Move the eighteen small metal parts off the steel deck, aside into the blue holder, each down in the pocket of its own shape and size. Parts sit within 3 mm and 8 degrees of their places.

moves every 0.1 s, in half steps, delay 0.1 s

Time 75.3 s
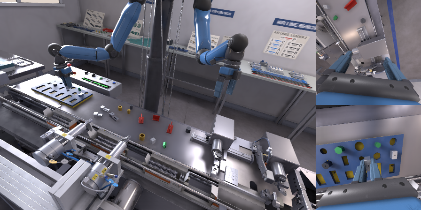C535 R367640476511599500593490464016e434585513 L591588408502598479582510556094e582568490

R423512535500508500500
R445518525
R470516513
R492512503
R500508500
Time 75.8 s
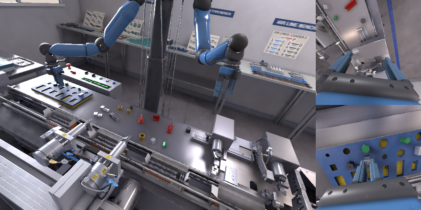C535 R352644484512599500591489460016e419577512 L591587408503598479582510556094e582568490

R502504501
hold
hold
R500500500
hold
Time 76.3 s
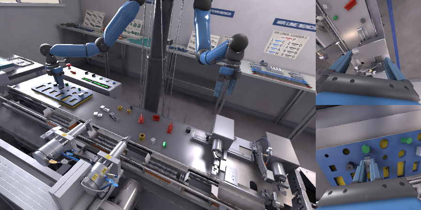C535 R352645484511599500591490460016e419577512 L591588408502598479582510556094e582568490

hold
R500506500498500499500
R500512500
R496508498499500497500
R493504497500500500500
